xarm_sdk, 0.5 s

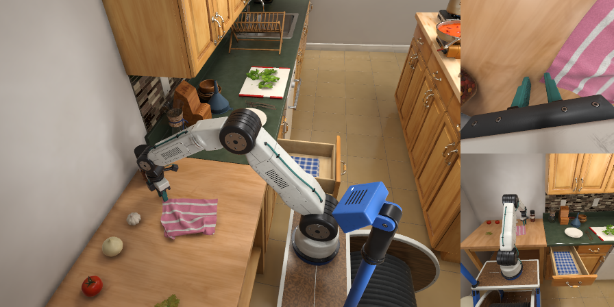R 890 -78 930, 1 0 -100, -83 56 -1, 28. Camera 305 666 1924, 24 -71 -66, -96 -26 -8
arm.set_servo_cartesian([890.5, -77.8, 929.6, -179.6, 0.0, -124.0])
arm.set_gripper_position(214)

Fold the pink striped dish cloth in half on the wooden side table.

arm.set_servo_cartesian([878.4, -57.0, 973.3, -179.7, 0.0, -117.6])
arm.set_gripper_position(183)
